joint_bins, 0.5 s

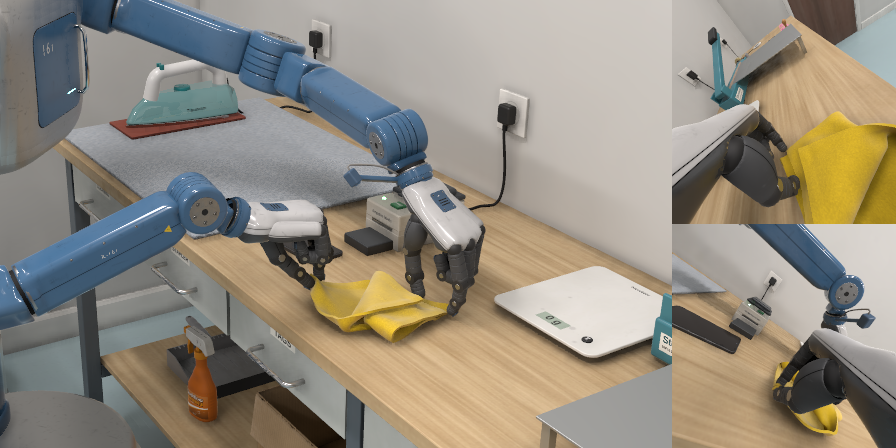R joints 17 43 -23 118 49 -49 0, 706 -184 43, 31 25 -92, 72 56 40, 0, tips 20 55 177, 23 77 179, 9 64 89, -14 61 79, -31 59 72. L joints 75 -1 -80 51 59 -54 23, 919 -184 27, -2 1 -100, -85 53 2, 31, tips 21 -31 176, 22 -105 178, 9 -62 106, -14 -57 94, -30 -55 84. Torso joints 374. Camera 1087 -1848 861, -19 90 -39, 98 21 2

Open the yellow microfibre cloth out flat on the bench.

128 128 128 128 128 128 128 0 128 128 128 128 128 128 128 128 128 128 128 128 128 128 128 132 128 120 128 134 131 131 34 129 122 127 128 135 127 128 129 124 128 128 125 129 127 125 127
